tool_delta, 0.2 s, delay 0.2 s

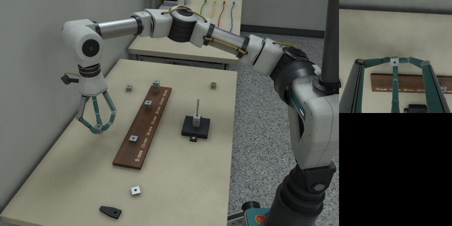R -223 608 708, -1 100 0, 64 0 77, 20, tips 0 -22 198, 13 8 199, -10 5 198. Base. Camera 667, 0 61 79, 100 0 0

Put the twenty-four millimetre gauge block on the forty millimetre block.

R431583459500499504485t500508498i489490495m508496497 B500500500
